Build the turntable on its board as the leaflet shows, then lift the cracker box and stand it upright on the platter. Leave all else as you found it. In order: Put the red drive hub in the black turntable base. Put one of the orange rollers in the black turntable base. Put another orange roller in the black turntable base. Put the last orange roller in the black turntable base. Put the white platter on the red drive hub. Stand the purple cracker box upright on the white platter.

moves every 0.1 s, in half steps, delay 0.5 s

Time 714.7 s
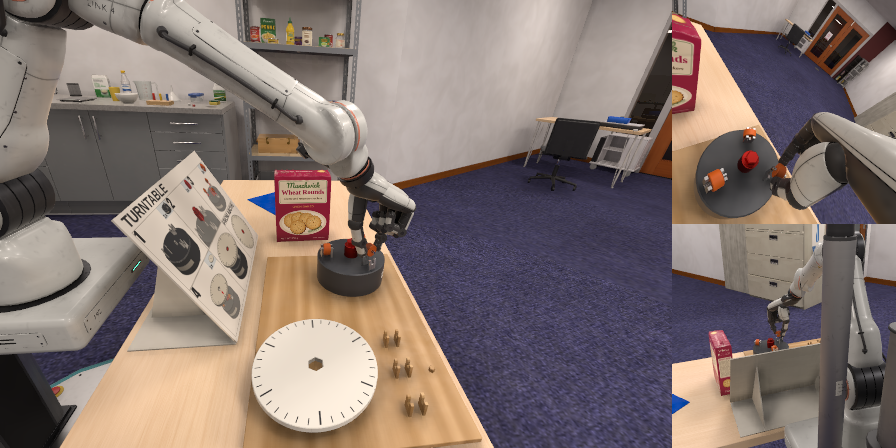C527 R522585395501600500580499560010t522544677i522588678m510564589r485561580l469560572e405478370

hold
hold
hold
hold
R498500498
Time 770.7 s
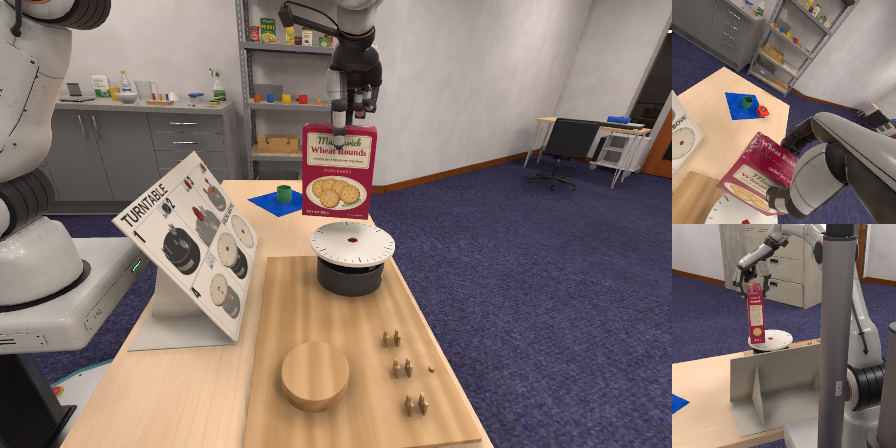C527 R504531422500600501508499600054t522528677i534603678m509604678r486561579l469560572e404478375

R512510475
R507516484498502498500
R503516490498502498500
R500512496
R498506498
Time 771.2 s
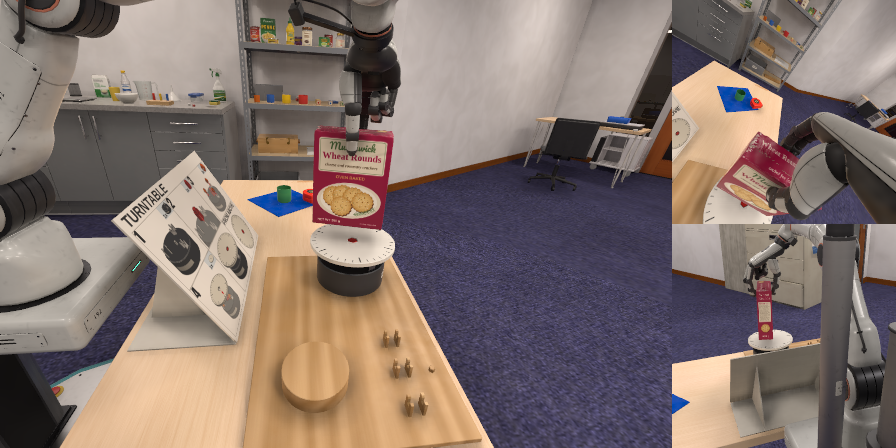C527 R511531411500600501516499599054t522528677i534603678m509604678r486561579l469560572e409481372

R498502498
hold
hold
hold
R496496498
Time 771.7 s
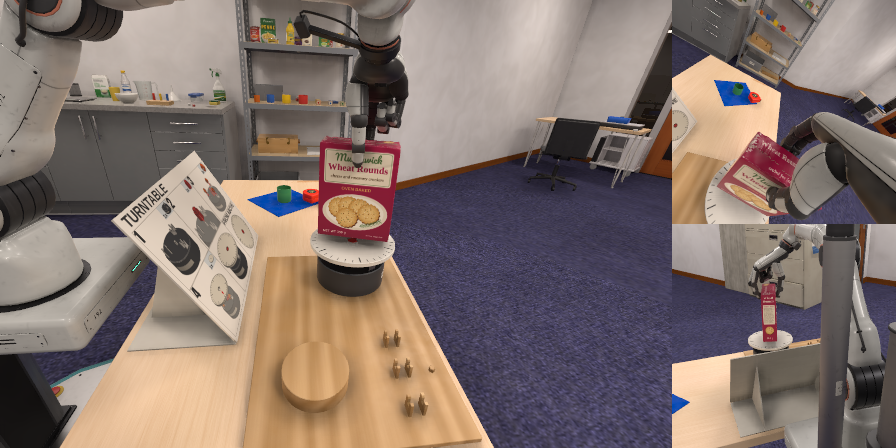C527 R514536407500600501518499598054t522528677i534603678m509604678r486561579l469560572e410482371

R496500500
R496504502
R496504502
R496504500
R498502498
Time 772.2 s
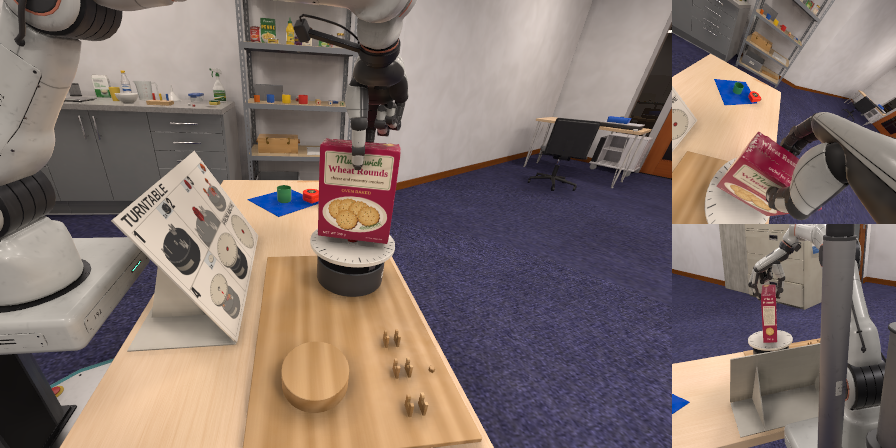C527 R514537407501600500518499598054t522528677i534603678m509604678r486561579l469560572e410482371

R498502498
R498500498
R496500498
hold
R498498500
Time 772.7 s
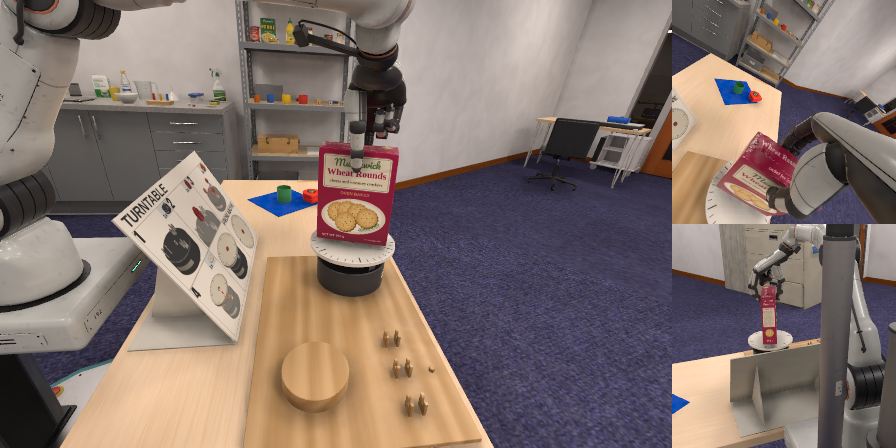C527 R513539407500600500518500598054t522528677i534603678m509604678r486561579l469560572e409481371

hold
R498498500
R498498498
hold
hold
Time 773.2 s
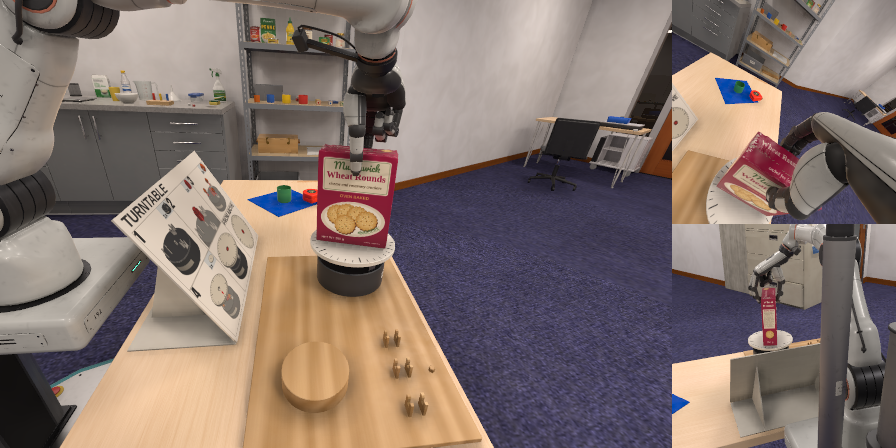C527 R513540407501600500518500598054t522528677i534603678m509604678r486561579l469560572e409481371

hold
R498496498
R498498498
hold
R498498498
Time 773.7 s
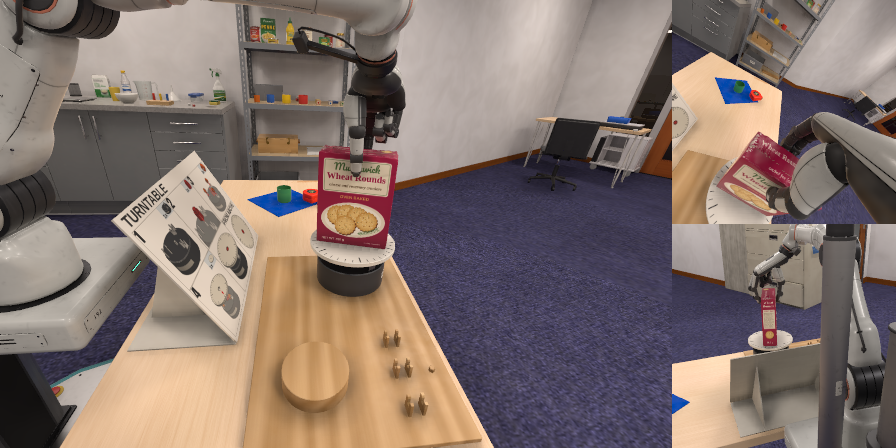C527 R513541407501600500518500598054t522528677i534603678m509604678r486561579l469560572e409481371

hold
hold
R498496500
hold
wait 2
R498498498
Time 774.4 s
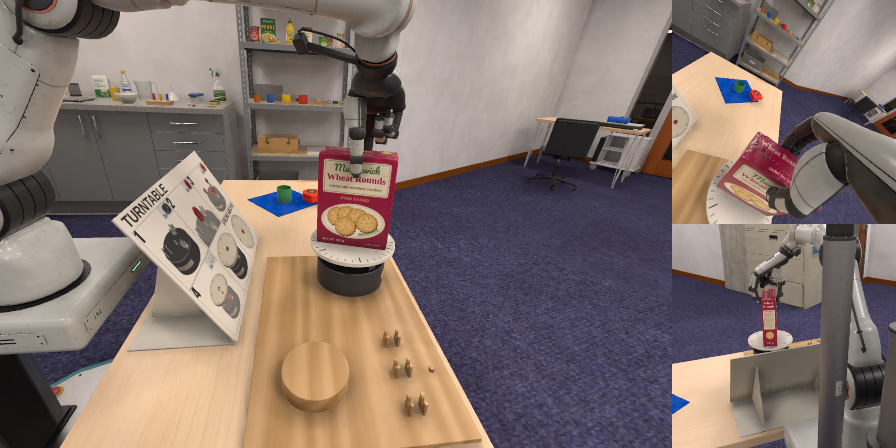C527 R513541407501600500518499598054t522528677i534603678m509604678r486561579l469560572e409481371

hold
hold
R498500498
hold
R498496498
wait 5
R498498500t501518497i499491499m499490498
Rt500507499i500497500m500496499
R498498498t500499500i500501500m500501500
Rt500499500
Rt500499500i500502500m500502500
Rt500498500i500502500m500502500
Rt500495500i500505500m500505500r500499501l500499501
Rt500490500i500510500m500510500r500498506l501498505
Rt500488500i500513500m500513500r500498505l500498504
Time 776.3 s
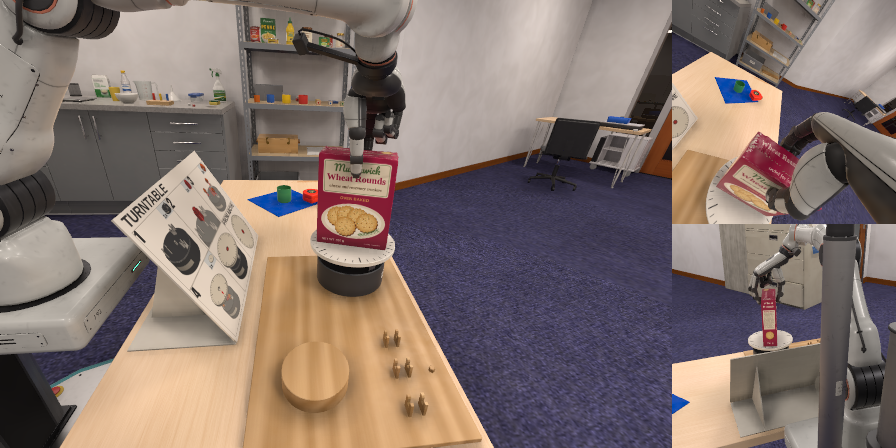C527 R513541407501600500518499598057t522527677i534605678m509605678r486561579l469560572e409481371

Rr500498509l501498508
Rr500499506l500499505
Rr499500505l501500504
Rr500500503l501500502
Rr500500503l501500502
Rl500500502
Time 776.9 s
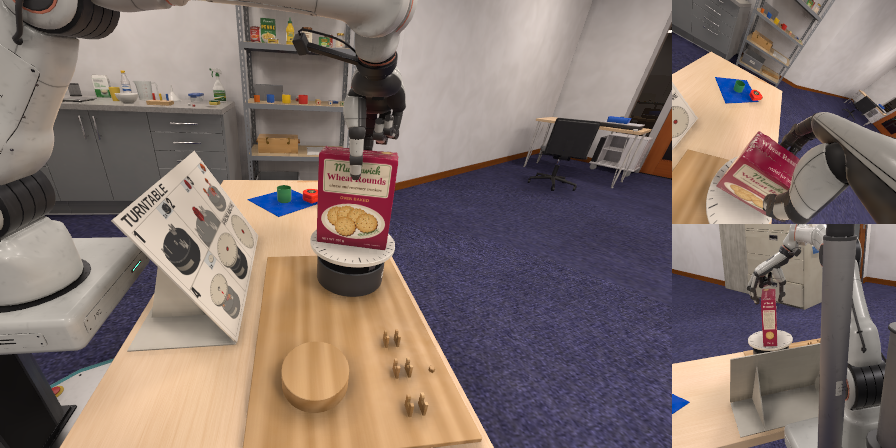C527 R513541407501600500518500598081t521515677i534618678m509618678r486559584l469557576e409481371

Rr500499502l500499502
hold
Rt500498500i500503500m500503500l501499501
R498496500t500492500i500508500m500508500
R498490500t500487500i500513500m500513500
R498482500t500483500i500515500m500516500
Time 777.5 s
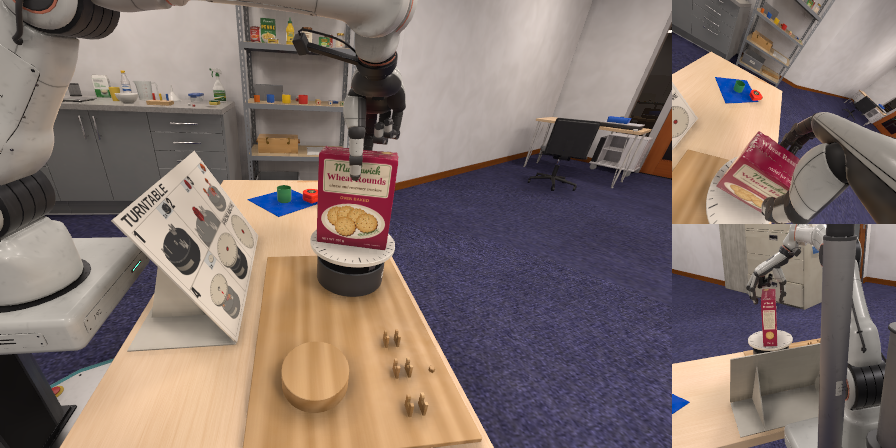C527 R513541407501600500518500598087t521512677i534620678m509621678r486558592l469557583e409481371

R498474500t500483499i500517499m500517499
R498464500t500485498i499511500m500515499
R498456498
R498452498i500504499
R498448498
R496450496500502500500
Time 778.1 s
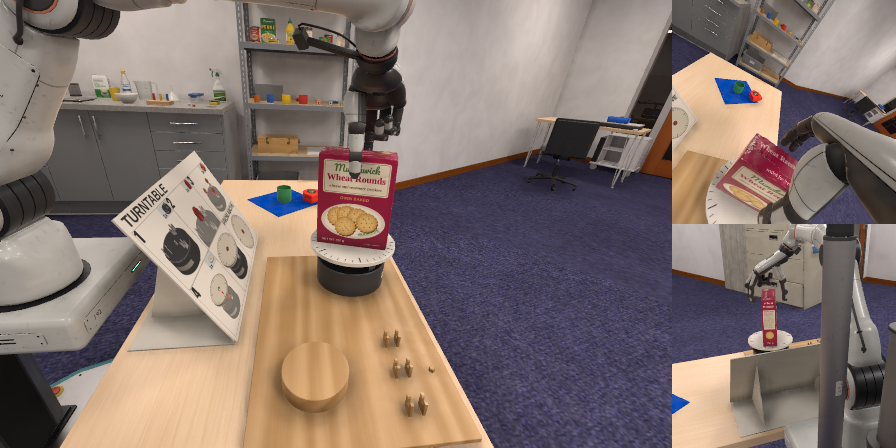C527 R513539407501600500518499598119t521496677i534636678m509637679r486557594l470555584e409481371

R493452492
R489462481500506500500
R484474471500510502500
R475484462502512502500
R473490456500512500500
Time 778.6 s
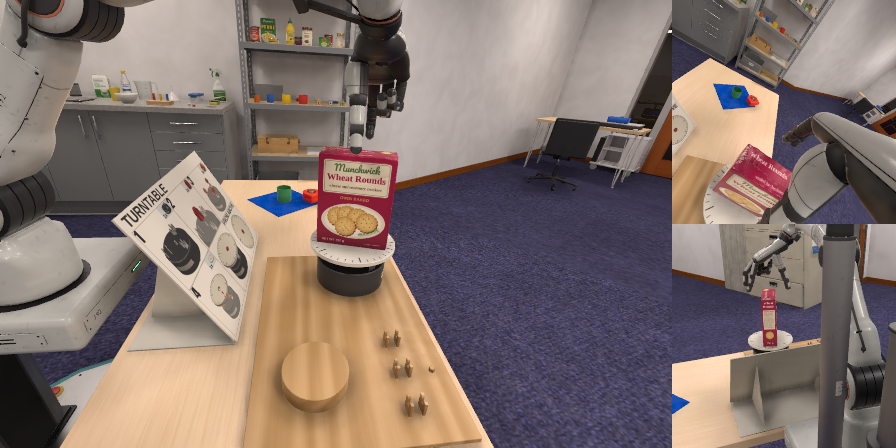C527 R513526407501600501518499598136t521484675i534645678m509649678r486557594l470555584e410482371

R475492452500512500500
R475492452500514500500
R475490450500514500500
R471488452500514500500
R471490452498514500500
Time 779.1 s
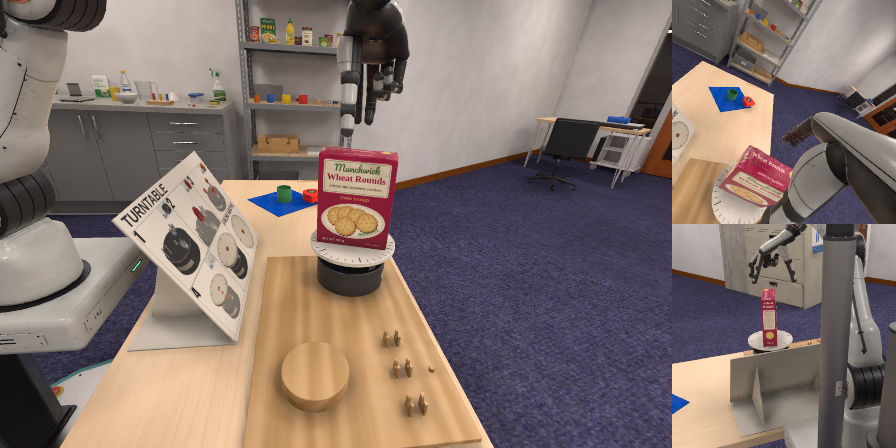C527 R509519400501600501526499596136t521484675i534645678m509649678r486557594l470555584e406479369

R473490452498512500500
R473490454500512502500
R471492456500514502500
R473492458498514500500
R477490461498512500500
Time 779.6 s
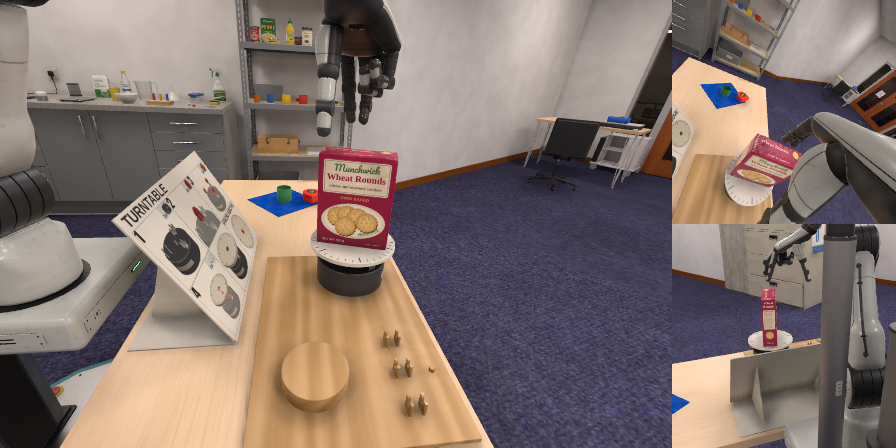C527 R502517387501600502539498592136t521484675i534645678m509649678r486557594l470555584e394473365

R482490467498508500500
R484494473500506502500
R489496483500504502500
R493496488498504500500
hold
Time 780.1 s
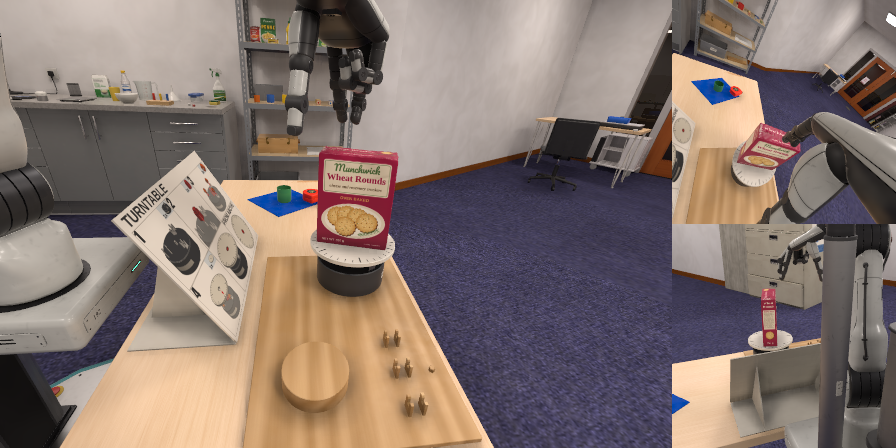C527 R495515374501600501550498586136t521484675i534645678m509649678r486557594l470555584e384469364

hold
hold
hold
hold
hold
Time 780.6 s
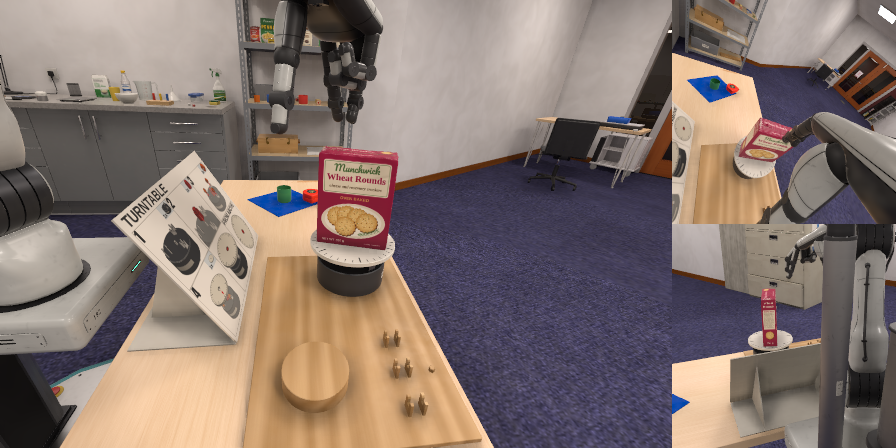C527 R493514369501600501555498584136t521484675i534645678m509649678r486557594l470555584e380468363

hold
hold
hold
hold
hold
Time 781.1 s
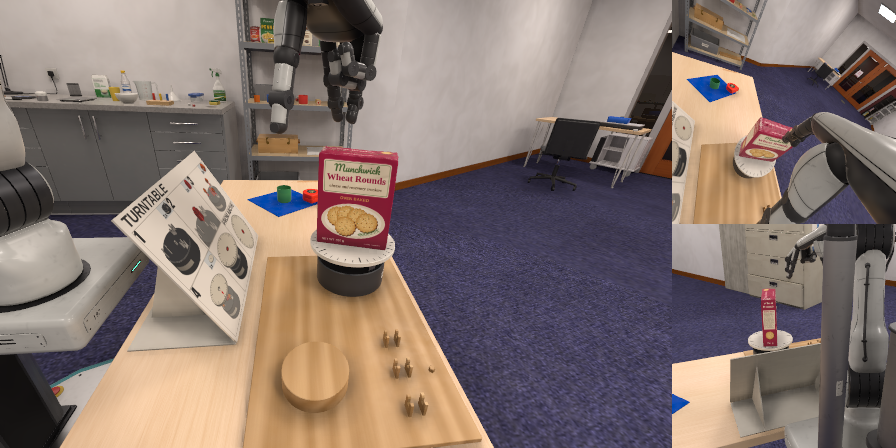C527 R493514369501600501555499584136t521484675i534645678m509649678r486557594l470555584e380468363

hold
hold
hold
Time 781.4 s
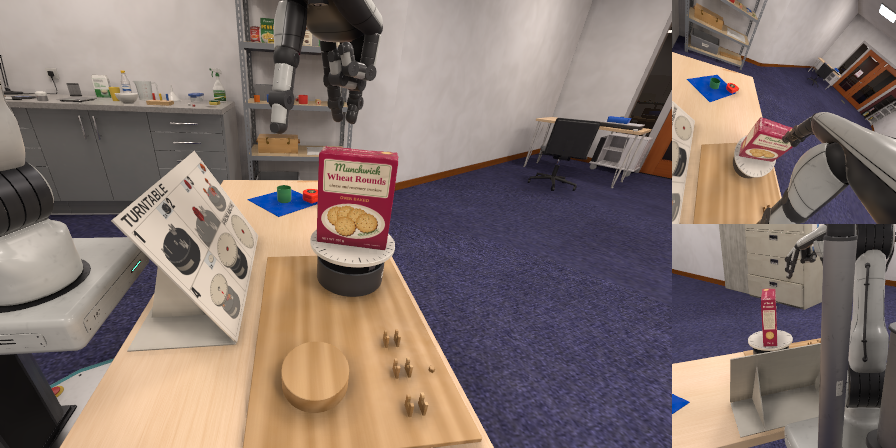C527 R493514369501600501555499584136t521484675i534645678m509649678r486557594l470555584e380468363

hold
hold
hold
hold
hold
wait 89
done
